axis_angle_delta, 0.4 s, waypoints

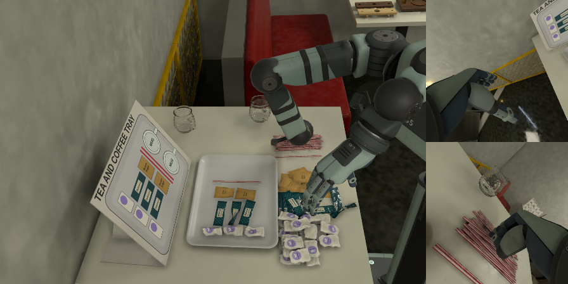R 180 -449 19, -9 -19 -98, -40 -89 21, 0, tips 18 37 67, 14 41 105, 5 36 63, -9 34 55. L 471 116 457, 0 0 -100, -100 0 0, 81, tips 13 10 103, 18 -89 104, 3 -89 105, -11 -90 102. Base. Camera 842 529 1065, -27 -70 -66, -91 42 -7

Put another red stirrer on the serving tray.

right position: 1.9 -0.6 0.2; rotation: -0.14 -0.95 0.29 0.1; thumb: 0.0 0.0 0.0; index: 0.0 0.0 0.0; middle: 0.0 0.0 0.0; ring: 0.0 0.0 0.0
left position: 0.0 0.0 0.0; rotation: -1.00 -0.01 0.01 0.1
base: 0.0 0.0 0.0
